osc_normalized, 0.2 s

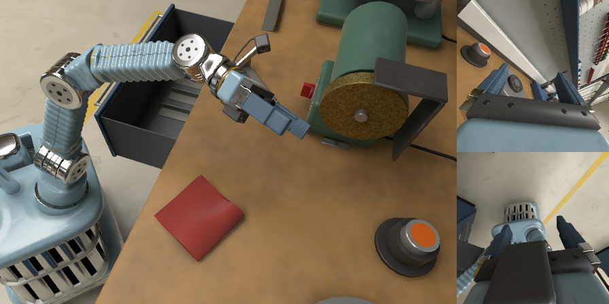R 424 -202 941, 0 0 -100, 0 -100 0, 94. L 497 622 1142, 95 31 5, 18 -66 73, 94. Camera 733 368 1574, -46 28 -84, 45 89 4

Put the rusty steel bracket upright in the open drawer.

[0.000, 0.000, 0.000, 0.000, 0.000, 0.000, -1.00, -0.120, 0.042, -0.069, -0.031, 0.116, 0.069, -1.00]
